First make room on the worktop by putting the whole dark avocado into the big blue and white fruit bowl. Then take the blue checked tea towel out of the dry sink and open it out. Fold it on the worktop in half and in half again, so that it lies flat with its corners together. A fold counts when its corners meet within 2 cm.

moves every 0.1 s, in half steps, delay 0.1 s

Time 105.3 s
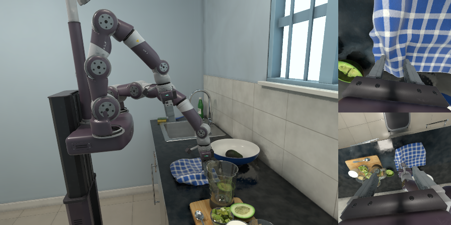C514 R496566482514599502486500599094e439465460 L538648501505600500496500600050e491541519

hold
hold
hold
L498498500500500500492
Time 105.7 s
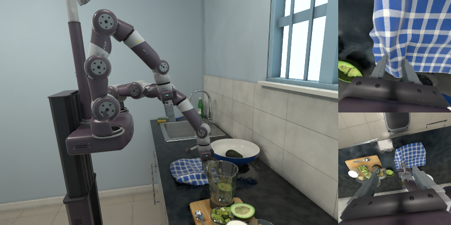C514 R496566482514599502486500599094e439465460 L539648501504600499496501600043e491541520

hold
hold
hold
L496498502500500498492
hold
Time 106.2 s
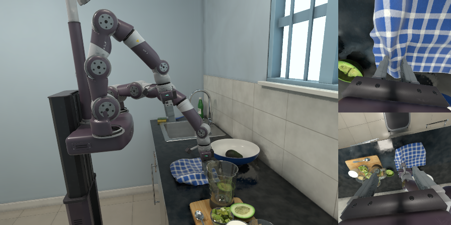C514 R496566482514599502486500599094e439465460 L539648501504600499496501600035e491541520

L498498502500500500500
L498498502
hold
L498498500500500500492
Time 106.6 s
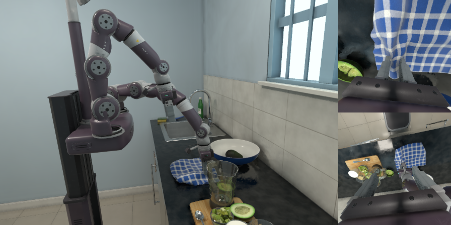C514 R496566482514599502486500599094e439465460 L538648501505600499496501600027e491540520

hold
hold
hold
L498498502500500500492
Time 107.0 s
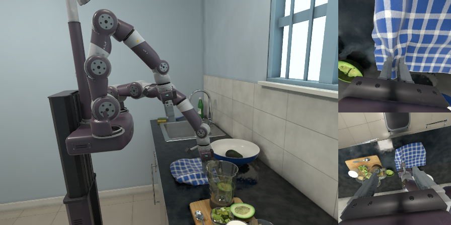C514 R496566482514599502486500599094e439465460 L538648501505600500496501600019e491540519

hold
hold
hold
L498498502500500500494
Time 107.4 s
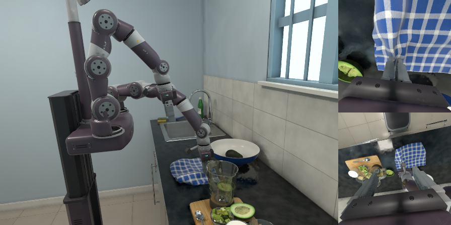C514 R496566482514599502486500599094e439465460 L538648501505600500496501600011e491540519

L498498502500500500494
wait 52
L498492502
L498484502
L496476504
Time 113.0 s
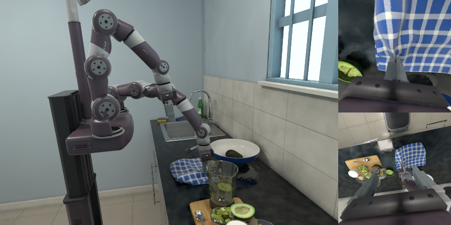C514 R496566482514599502486500599094e439465460 L538648501505600500496501600004e491540520

L494468505
L495462510
L495458512
L495456514500498498500
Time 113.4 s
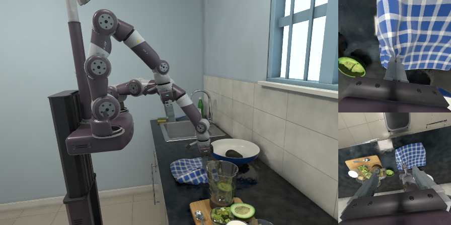C514 R496566482514599502486500599094e439465460 L538642502505600499496501600003e491533520

L495458516502498498500
L492460519502498498500
L492460521
L490460525502498500500
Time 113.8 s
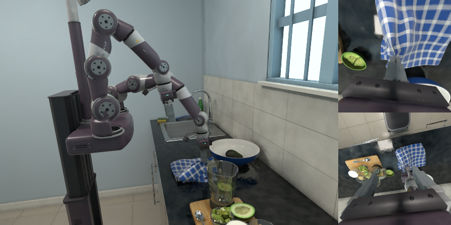C514 R496566482514599502486500599094e439465460 L537633505506600500494500600003e489524522

L490462525502498498500
L490466523502498498500
L492472521502498500500
L493480517
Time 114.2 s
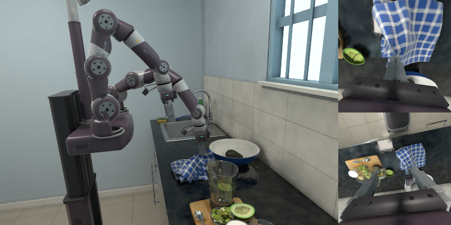C514 R496566482514599502486500599094e439465460 L535624511508600501493499600003e487515525

L495486512
L496490506
hold
hold
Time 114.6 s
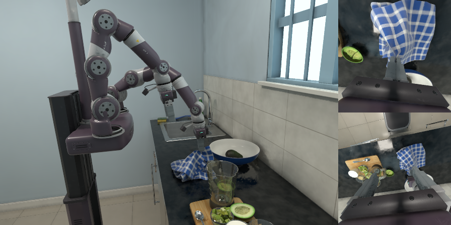C514 R496566482514599502486500599094e439465460 L535621513508600502492499600003e487512527

hold
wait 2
L497494508500498498500
L495488514
L490482521
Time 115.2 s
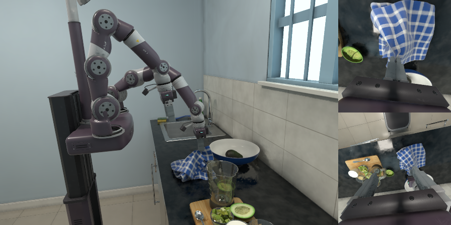C514 R496566482514599502486500599094e439465460 L535621514508600502492499600003e486511527

L492476529
L491470539500498500500
L490466545
L490468547500498498500
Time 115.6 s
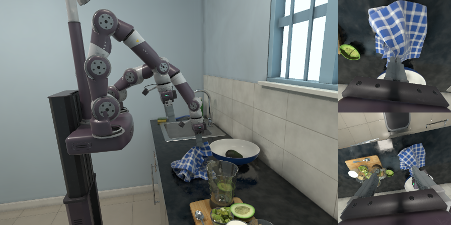C514 R496566482514599502486500599094e439465460 L533616520508600502491499600003e485506531

L490472547502498498500
L490472547502498500500
L490474547500498500500
L490476549
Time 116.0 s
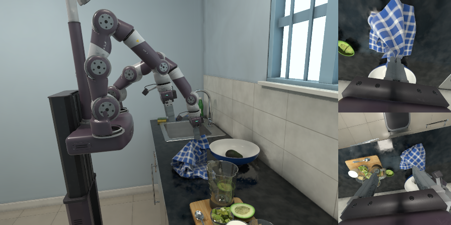C514 R496566482514599502486500599094e439465460 L531610530509600502490499599003e482499537

L490480549502498498500
L492482549
L492484551
L492484551502500498500
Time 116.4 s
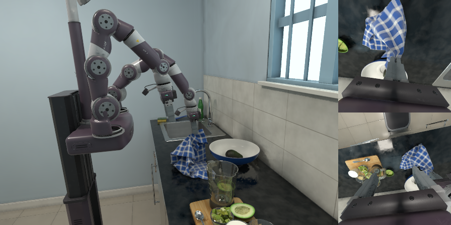C514 R496566482514599502486500599094e439465460 L530606541511599502489499599003e479495544

L492484549
L492486551
L490488553500500498500
L490490547
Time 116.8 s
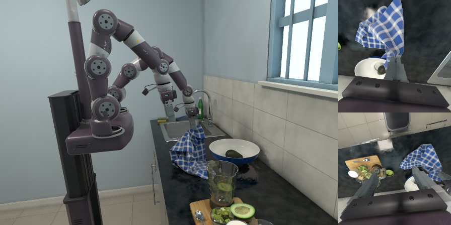C514 R496566482514599502486500599094e439465460 L528603553511599503489498599003e477492551

L491492539502500498500
L494494530
L496496520
hold
